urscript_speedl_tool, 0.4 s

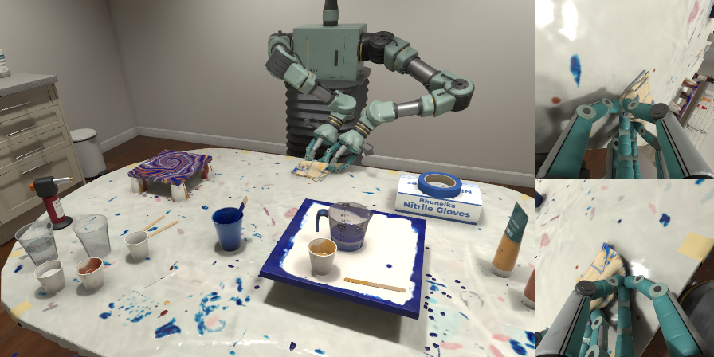R 134 565 1194, -56 72 -41, 23 62 75, 1, tips 0 -9 146, 5 4 147, -8 4 146. L 201 564 1139, -66 71 -26, -29 -56 -78, 10, tips 0 4 145, 4 -10 145, -21 -12 147. Camera 1336, -2 47 88, 100 4 0

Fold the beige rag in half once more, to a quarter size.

speedl(in_tool([-0.001, 0.004, -0.025, -0.08, -0.05, 0.01]), a=5) # right
rq_move(185) # right
set_thumb([0.000, -0.099, 0.033]) # right
set_index([0.110, 0.064, 0.055]) # right
set_middle([-0.104, 0.060, 0.052]) # right
speedl(in_tool([0.002, -0.003, -0.025, 0.10, 0.05, -0.02]), a=5) # left
rq_move(176) # left
set_thumb([0.000, 0.029, 0.001]) # left
set_index([0.036, -0.017, 0.001]) # left
set_middle([-0.013, -0.010, -0.003]) # left
